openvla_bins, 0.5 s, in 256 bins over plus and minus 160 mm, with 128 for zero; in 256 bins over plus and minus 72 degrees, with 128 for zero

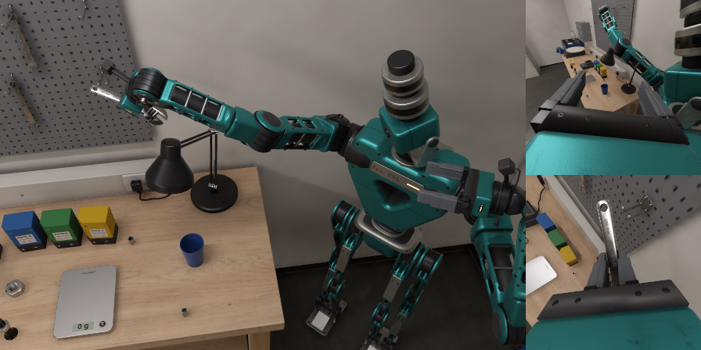R -356 -193 1232, -51 3 86, 34 -91 24, 21. L 348 14 1001, -91 -22 35, 41 -56 72, 94. Camera 1346, 0 -65 -76

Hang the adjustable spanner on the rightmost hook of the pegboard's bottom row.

127 120 143 127 132 127 1 128 128 128 128 128 128 255
